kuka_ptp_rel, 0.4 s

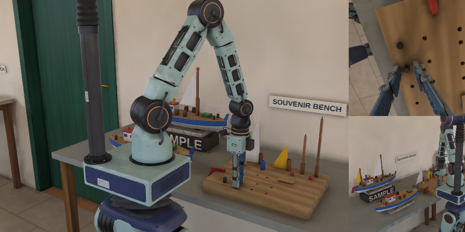R joints 28 28 -3 134 4 19 -124, 326 -172 27, 0 0 -100, 100 1 0, 30. Torso joints 445. Base. Camera -812 -680 609, 79 55 -26, 57 -82 -1

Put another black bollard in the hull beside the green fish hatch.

PTP_REL {A1 -0.09, A2 0.11, A3 -0.11, A4 -0.12, A5 0.16, A6 0.10, A7 0.34}
GRIP(6.5)
